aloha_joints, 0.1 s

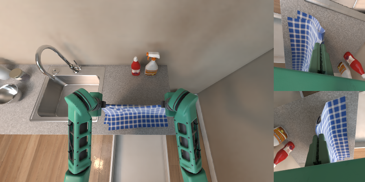R joints -12 -31 52 98 123 140 47, 388 -166 386, 17 -1 -99, -99 0 -17, 2. L joints -6 -31 49 100 125 141 41, 389 200 385, 17 0 -99, 99 -1 17, 2. Torso joints 603. Base. Head 0 69. Camera 256 0 970, 36 0 -93, 0 -100 0
[-0.103, -0.544, 0.863, 1.752, 2.175, 2.453, 0.713, 0.02, -0.204, -0.549, 0.901, 1.715, 2.151, 2.450, 0.815, 0.02, 0.603, 0.000, 0.000, 0.000, -0.002, 1.201]

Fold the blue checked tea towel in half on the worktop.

[-0.094, -0.411, 0.786, 1.625, 2.236, 2.377, 0.762, 0.05, -0.185, -0.416, 0.821, 1.593, 2.217, 2.371, 0.859, 0.05, 0.603, 0.000, 0.000, 0.000, -0.002, 1.200]
